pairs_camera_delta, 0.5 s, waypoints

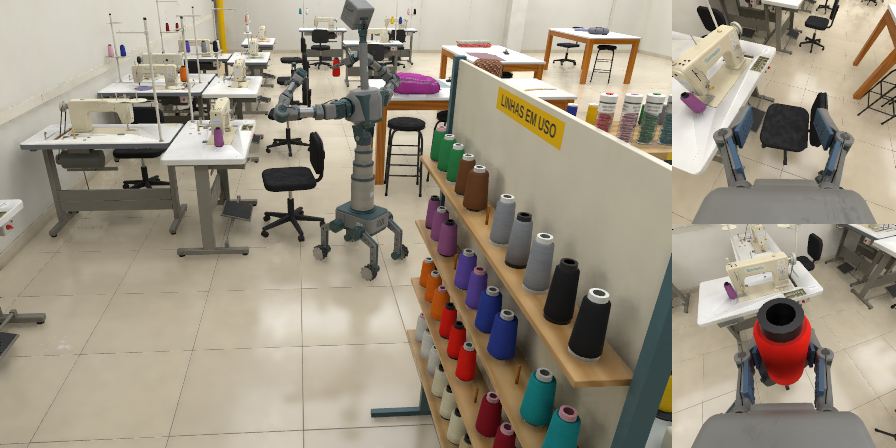R -10 -1123 3795, -88 28 39, 26 -41 88, 48. L -289 -928 3516, -31 3 95, 94 -15 31, 78. Base. Camera 1119, 1 -91 -43

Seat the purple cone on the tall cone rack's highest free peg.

R: position x=+1 y=+0 z=+0 rotation rx=+0.0 ry=+0.0 rz=+0.0 grip=-10 | L: position x=+1 y=-1 z=+0 rotation rx=+0.0 ry=+0.0 rz=+0.1 | base forward=+3 left=+42 turn_left=-3.3
